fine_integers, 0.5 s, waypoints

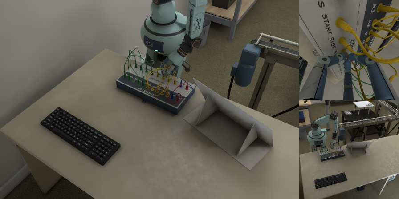R 262 187 92, 52 -37 -77, 63 -45 64, 6, tips 0 -16 147, 9 0 142, -8 0 142. Base. Camera 1334 813 1147, -58 -39 -71, -56 83 0
26172,18698,9219,22146,11405,4106,617,0,-1633,14676,919,27,14193,-772,42,14167,0,0,0

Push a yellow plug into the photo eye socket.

26128,18714,8225,22167,11434,4061,489,0,-1719,14674,-390,-259,13490,619,-250,13373,2,-9,0
